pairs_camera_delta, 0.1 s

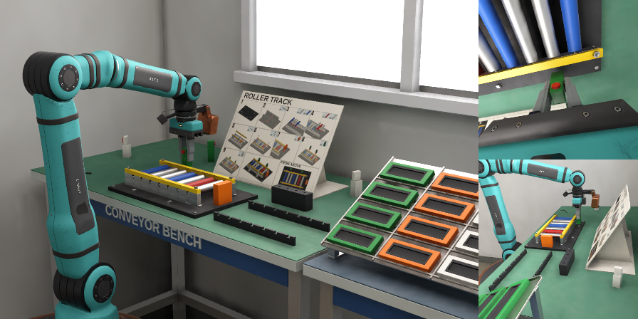R -169 -9 2434, 1 97 25, -71 -17 68, 25. Base. Camera 1508, -1 -97 -25

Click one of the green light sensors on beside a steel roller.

position x=+0 y=+3 z=+1 rotation rx=+0.1 ry=+0.0 rz=+0.1 grip=-25
